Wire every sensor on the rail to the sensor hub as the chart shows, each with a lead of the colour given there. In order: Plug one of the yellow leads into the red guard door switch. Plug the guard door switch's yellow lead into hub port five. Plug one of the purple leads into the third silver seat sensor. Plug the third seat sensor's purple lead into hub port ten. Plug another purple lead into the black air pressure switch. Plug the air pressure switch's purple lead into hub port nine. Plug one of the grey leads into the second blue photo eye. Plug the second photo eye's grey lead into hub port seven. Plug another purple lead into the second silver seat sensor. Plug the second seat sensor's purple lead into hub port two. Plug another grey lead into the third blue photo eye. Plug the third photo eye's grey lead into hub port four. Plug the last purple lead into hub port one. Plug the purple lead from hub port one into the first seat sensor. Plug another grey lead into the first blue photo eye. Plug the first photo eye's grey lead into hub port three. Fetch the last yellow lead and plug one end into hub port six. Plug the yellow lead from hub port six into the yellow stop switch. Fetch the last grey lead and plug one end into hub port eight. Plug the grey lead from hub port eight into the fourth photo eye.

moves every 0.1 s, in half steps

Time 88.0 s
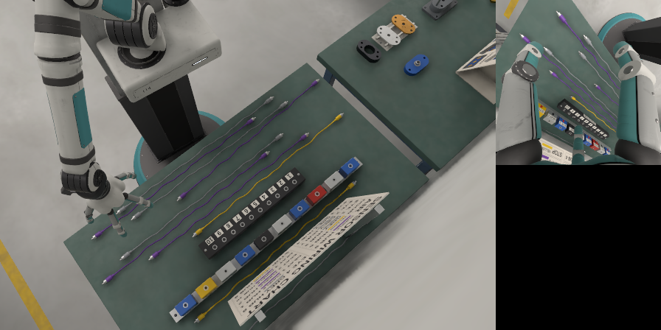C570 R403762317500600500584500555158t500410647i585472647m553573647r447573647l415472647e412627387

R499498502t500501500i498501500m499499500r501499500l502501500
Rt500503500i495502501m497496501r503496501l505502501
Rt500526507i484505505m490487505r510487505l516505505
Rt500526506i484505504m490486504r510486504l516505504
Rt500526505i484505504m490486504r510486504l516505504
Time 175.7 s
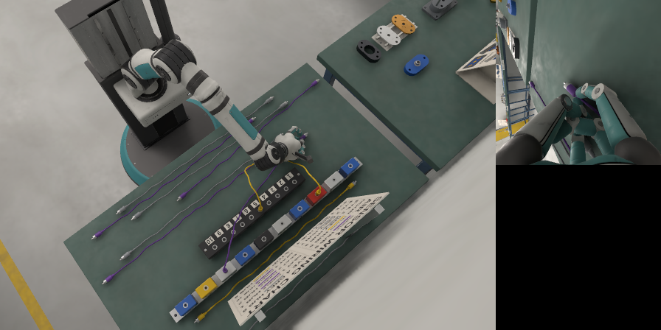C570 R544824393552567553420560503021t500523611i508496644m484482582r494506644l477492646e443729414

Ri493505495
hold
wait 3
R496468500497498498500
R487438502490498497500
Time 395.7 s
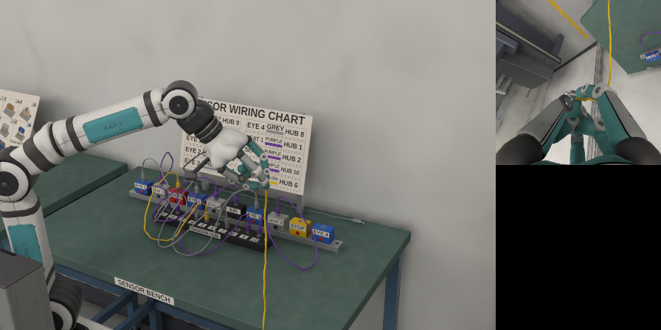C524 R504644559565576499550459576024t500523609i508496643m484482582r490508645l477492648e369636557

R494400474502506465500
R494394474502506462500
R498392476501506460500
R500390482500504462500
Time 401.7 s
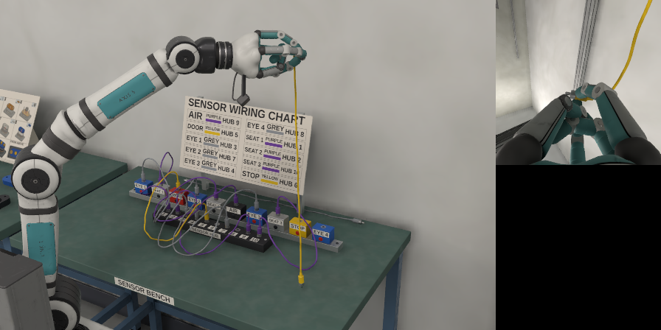C524 R526586590597513521494429570024t500523610i508495643m484482581r491508645l477492648e383635558

R458572519510498538500
R451570522509498536500
R447566523509498536500
R444564523508498535500
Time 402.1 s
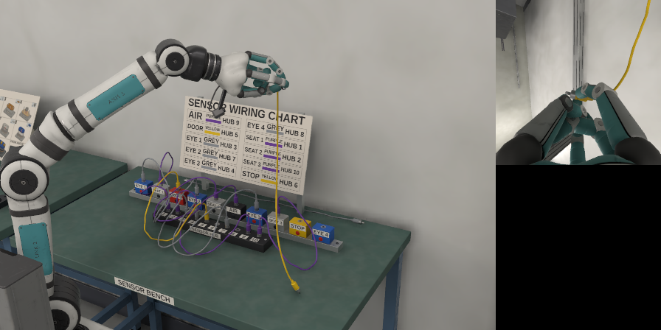C524 R516600595591533524510425565024t500523609i508495643m484482582r491508645l477492648e377635557

R444560523507498533500
R445552521505498532500
R457540517506500526500
R470528511504500517500
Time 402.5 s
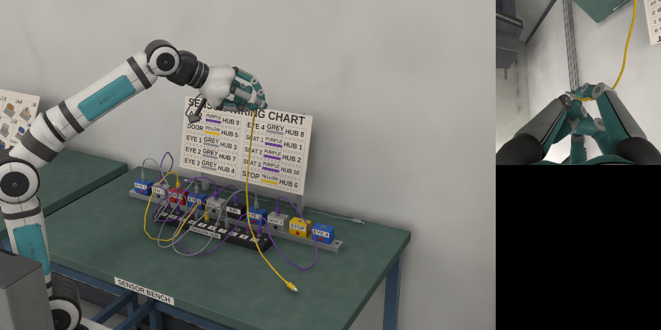C524 R503614600580553527529426560024t500523610i508495643m484482581r491508645l477492648e372635555

R487514506500498510500
hold
R502500499
hold
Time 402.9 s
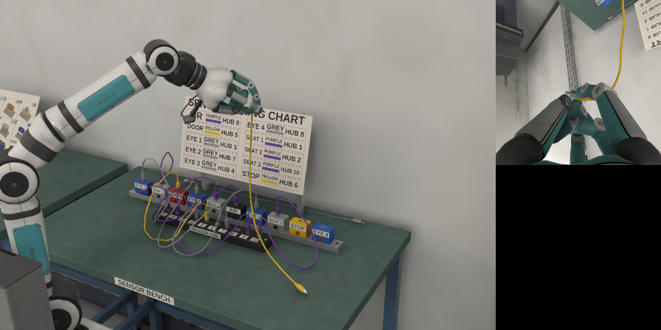C524 R501616601577557528532427561024t500523609i508495643m484482582r491508645l477492648e372635555

hold
hold
hold
hold
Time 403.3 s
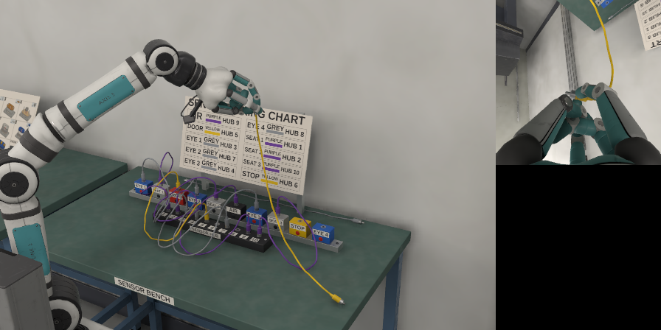C524 R501616601577557528532427561024t500523610i508495643m484482582r491508645l477492648e372635555

hold
hold
hold
hold
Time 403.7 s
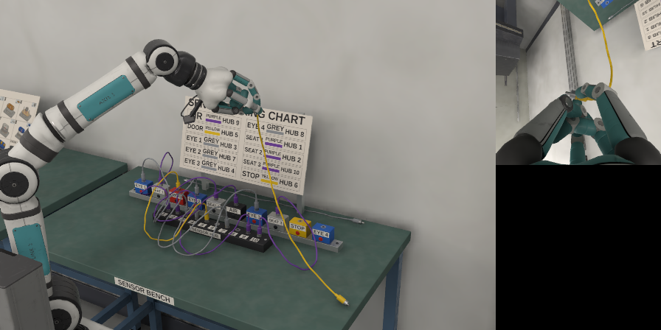C524 R501616601577557528532427561024t500523609i508495643m484482582r491508645l477492648e372635555

hold
hold
hold
hold
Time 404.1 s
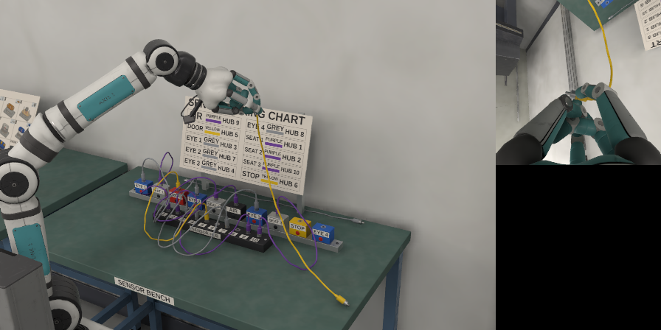C524 R501616601577557528532427561024t500523610i508495643m484482582r491508645l477492648e372635555

hold
hold
hold
hold
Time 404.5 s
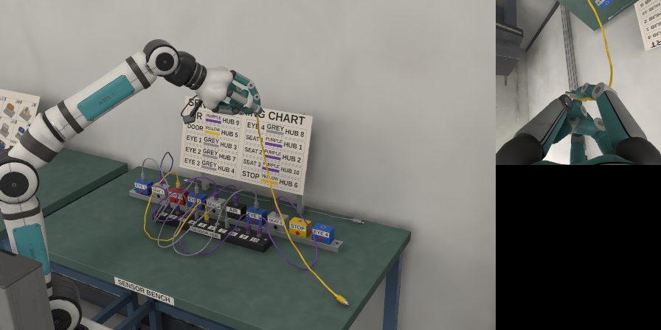C524 R501616601577557528532427561024t500523609i508495643m484482582r491508645l477492648e372635555

hold
hold
hold
hold
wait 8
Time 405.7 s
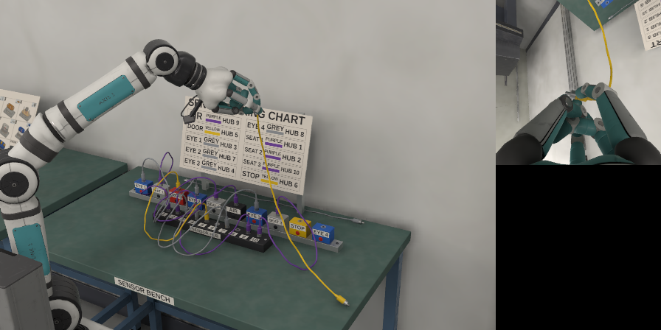C524 R501616601577557528532427561024t500523609i508495643m484482582r491508645l477492648e372635555

R487502513511506507500
R473504530524510514500
R458504547535514521500
R446506560541518526500
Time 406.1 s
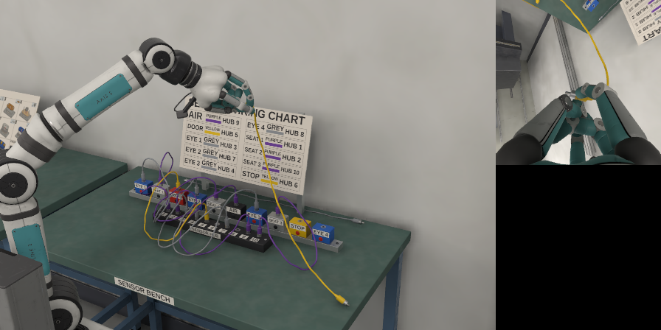C524 R496617607574559532543422546024t500523610i508495643m484482581r491508645l477492648e371635554

R439510568544520529500
R436512567545520533500
R436520567545520536500
R435528566542520538500
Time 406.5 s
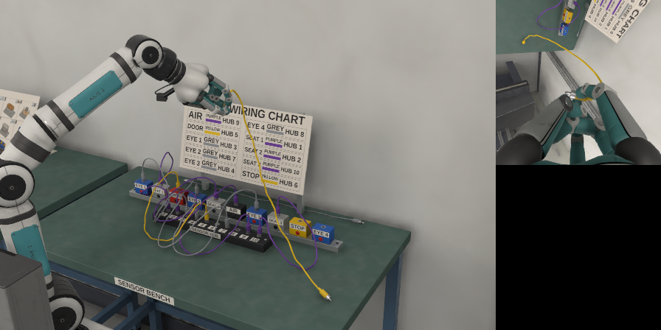C524 R483620621567563540563424515024t500523609i508495643m484482582r490508645l477492648e369636551

R434536564536522541500
R433544563533522543500
R433554560530524546500
R433564554526528548500
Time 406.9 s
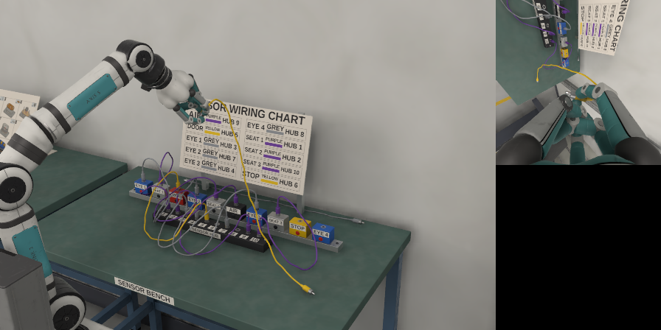C524 R466630637552571547585451481024t500523610i508496643m484482582r490508645l477492648e369636548

R435574550521530548500
R436580547516530549500
R434584549512532550500
R432588550508532548500
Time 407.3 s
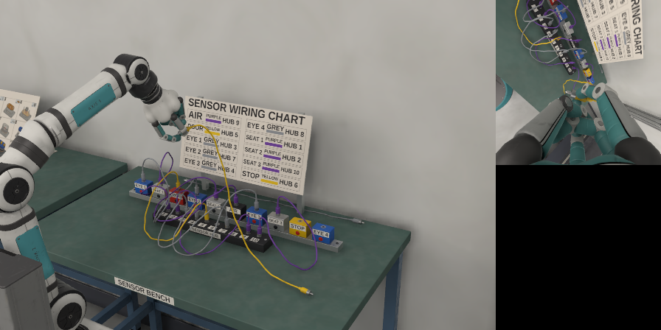C524 R453646647538580547589482458024t500523609i508496643m484482582r490508645l477492648e370636546

R430592550503532544500
R427594547499532542500
R426594545496530539500
R425592541493530536500
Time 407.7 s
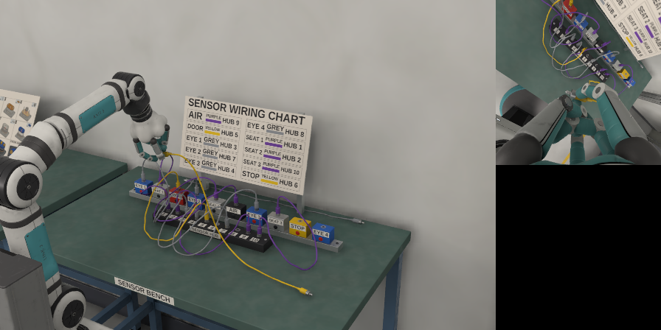C524 R434669659520590539575512435024t500523610i508496643m484482582r490508645l477492648e374636548

R422592538490530532500
R420592535488528530500
R419592530489530527500
R416592527486530524500
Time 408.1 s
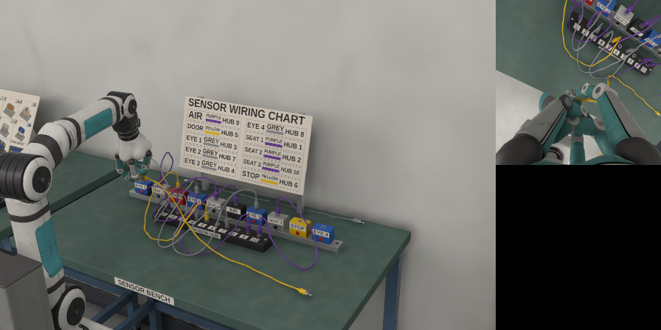C524 R416690667507596528554520418024t500523609i508496643m484482582r490508645l477492648e378635553

R415592526486530521500
R417592524487528519500
R417592524489526514500
R418592526489522512500
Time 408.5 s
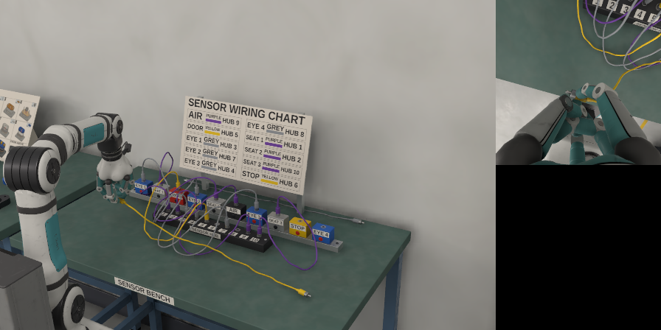C524 R397711672499599517532517407024t500523610i508496643m484482582r490508645l477492648e380635562

R418592526488518510500
R419594527489514509500
R425596528492508506500
R433596529494504505500
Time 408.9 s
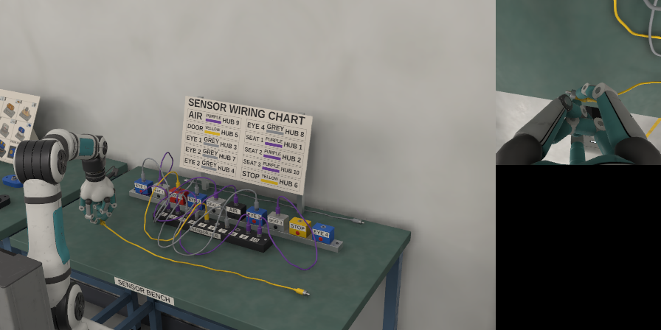C524 R378732679495600509521509403024t500523610i508496643m484482581r490508645l477492648e380637577

R451590522494500502500
R469578515
R485558507501498502500
R496540501
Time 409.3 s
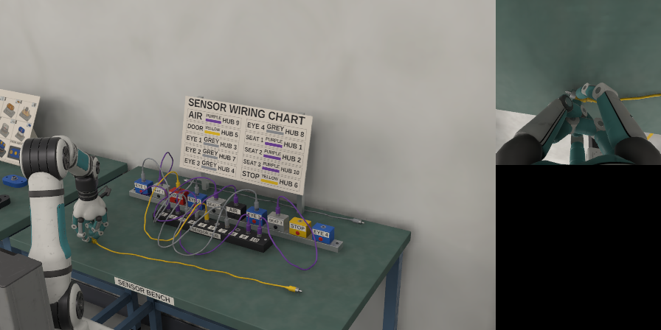C524 R370750683494600505521506402024t500523609i508496643m484482582r490508645l477492648e378641589

R502518499
R502504499
Rl499500499
hold
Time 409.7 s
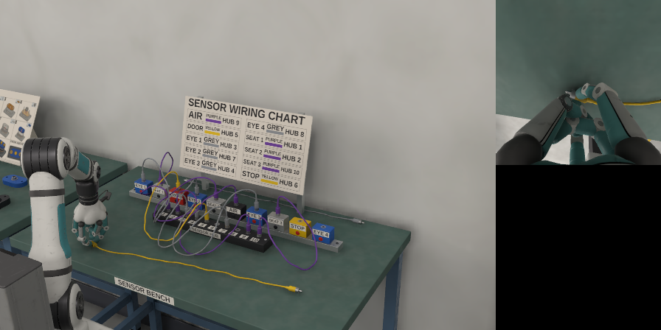C524 R370752683494600506521507403024t500523610i508496643m484482581r490508644l477492647e378641590

Ri505498500r496505500
Ri506498500
Ri506498500r496506500
Ri507498500r496506500
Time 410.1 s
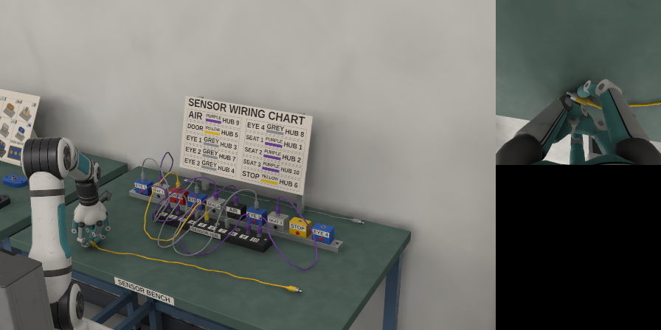C524 R370753683494600506521507403028t500523609i513495642m484482582r486513644l476492647e378641590

Ri506499503r500502501
Ri502500503r503500502
Ri498501502r506497501
Ri498501502r504498501
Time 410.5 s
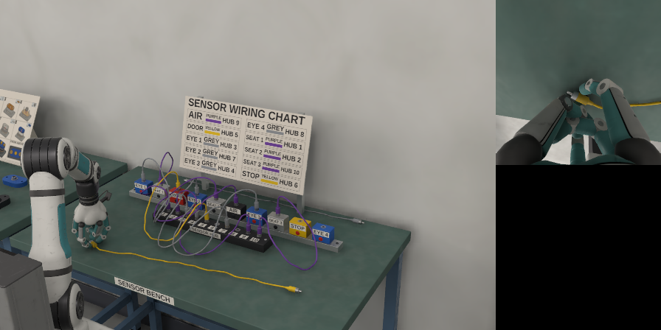C524 R370753683494600506521507403027t500523610i515494645m484482581r489513646l476492647e378641590

Rr506497500
Rr503499501
Ri501500501
Rr500501502
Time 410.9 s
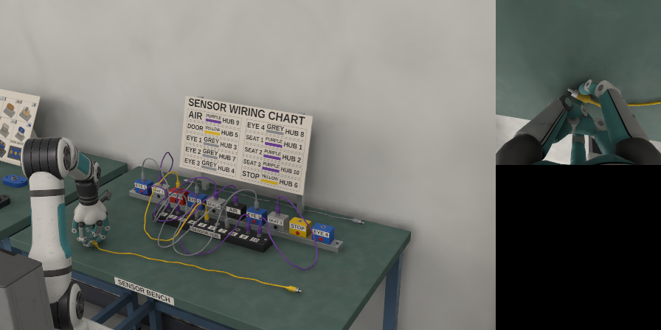C524 R370753683494600506521507403025t500523609i515495647m484482582r492512647l476492647e378641590

Rr498502501
R500496497i501501500r497504501
R500480497501498504500r495505500
R503462497503494510500r497503499
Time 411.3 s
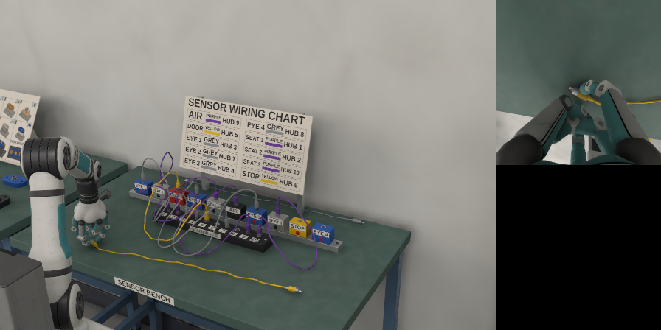C524 R370750683491599506523508403028t500523610i516495647m484482582r489515647l476492647e378641589

R507458496506490521500i499500500r500499500
R508470494507490525500r502498500
R505486496504494515500
R502496499501498504500
